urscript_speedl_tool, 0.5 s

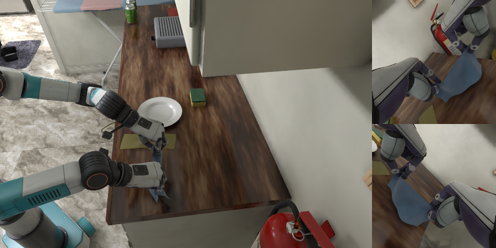R -88 682 399, 21 98 6, 92 -22 33, 0, tips 16 35 121, 24 48 119, 6 50 122, -8 28 64, -17 31 57. L -94 682 527, 21 98 -4, -94 21 25, 0, tips 14 -41 120, 26 -50 120, 3 -49 120, -8 -28 64, -17 -31 57. Camera 785, 0 72 69, 100 0 0

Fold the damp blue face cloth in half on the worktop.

speedl(in_tool([-0.002, 0.001, 0.000, -0.01, -0.01, 0.01]), a=5) # right
rq_move(255) # right
set_thumb([0.000, 0.000, 0.000]) # right
set_index([0.000, 0.000, 0.000]) # right
set_middle([0.000, -0.002, -0.001]) # right
set_ring([0.000, 0.000, 0.000]) # right
set_little([0.000, 0.000, 0.000]) # right
speedl(in_tool([0.000, -0.002, 0.001, 0.01, 0.00, 0.00]), a=5) # left
rq_move(255) # left
set_thumb([0.000, 0.000, 0.000]) # left
set_index([0.000, 0.000, 0.000]) # left
set_middle([0.000, 0.000, 0.000]) # left
set_ring([0.000, 0.000, 0.000]) # left
set_little([0.000, 0.000, 0.000]) # left
